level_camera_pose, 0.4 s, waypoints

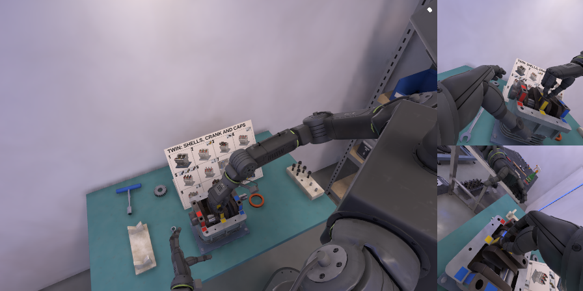R -26 749 419, 0 100 0, -87 0 -49, 2, tips 9 29 105, 16 49 106, 5 38 58, -8 34 52, -18 34 47. L -107 749 302, 51 36 78, 78 20 -59, 81, tips 12 25 95, 18 -104 95, 3 -104 96, -10 -104 93, -24 -101 75. Base. Camera 976, -3 72 70, 100 4 0
R493687355500600500413500451002t500500500i500500500m500500500r500500500l500500500 L473687325551536578578520441081t500500500i500500500m500500500r500500500l500500500 B500500500

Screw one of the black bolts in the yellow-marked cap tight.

R494687355500600500413500451002t505498500i497501500m500500499 Lt501501499m500499500l500500501
